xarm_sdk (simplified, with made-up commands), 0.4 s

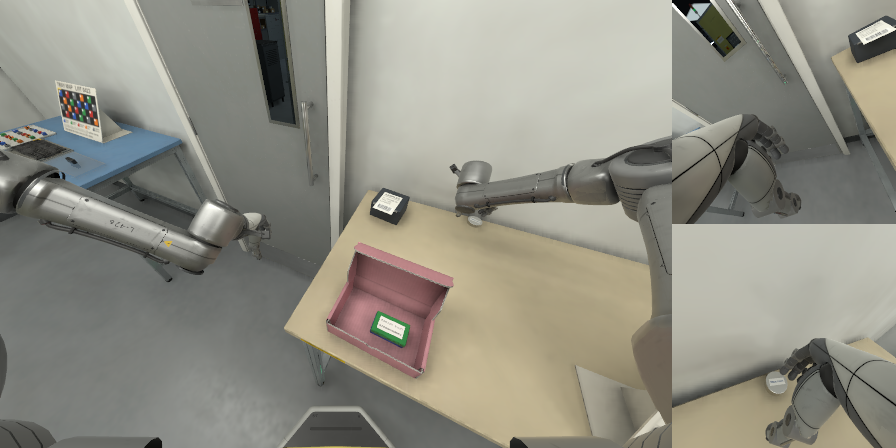R 757 -494 82, 17 1 -98, 22 -98 2, 71, tips 12 7 134, 25 94 136, 7 95 136, -11 95 132. L 561 216 122, 0 0 -100, -100 0 0, 59, tips 12 -13 134, 25 -89 136, 7 -89 135, -12 -89 132. Base. Head 0 45. Camera 138 -1 636, 70 0 -71, 0 -100 0
right.set_servo_cartesian([757.1, -493.9, 81.8, 178.6, -10.0, 12.7])
right.set_gripper_position(581)
right.move_thumb(11.5, 7.4, 133.7)
right.move_index(25.3, 94.2, 135.5)
right.move_middle(6.6, 94.9, 135.6)
right.move_ring(-11.2, 95.0, 131.6)
left.set_servo_cartesian([560.9, 216.0, 121.8, -180.0, 0.1, -90.3])
left.set_gripper_position(486)
left.move_thumb(12.5, -13.3, 134.2)
left.move_index(24.5, -89.0, 135.6)
left.move_middle(6.7, -88.7, 135.4)
left.move_ring(-11.7, -89.3, 131.5)
base.move(0.0, 0.0, 0.0)
head.move(0.0, 44.9)

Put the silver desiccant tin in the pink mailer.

right.set_servo_cartesian([764.6, -541.3, 69.9, 179.7, -12.7, -6.0])
right.set_gripper_position(582)
right.move_thumb(11.4, 7.5, 133.7)
right.move_index(25.3, 94.4, 135.5)
right.move_middle(6.6, 95.0, 135.6)
right.move_ring(-11.2, 95.1, 131.6)
left.set_servo_cartesian([560.9, 216.3, 121.8, -180.0, 0.0, -90.3])
left.set_gripper_position(485)
left.move_thumb(12.2, -13.6, 134.1)
left.move_index(24.8, -88.7, 135.6)
left.move_middle(6.7, -88.5, 135.4)
left.move_ring(-11.7, -89.1, 131.5)
base.move(0.2, -0.1, 0.0)
